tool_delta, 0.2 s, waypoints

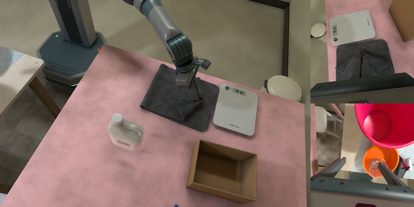R -731 559 554, 0 100 0, -95 0 32, 128. L 216 747 464, 41 90 -17, -38 0 -92, 5. Camera 795, 5 87 49, 100 -6 0

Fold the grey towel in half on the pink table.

R500500500500500500500 L500500500500500500511
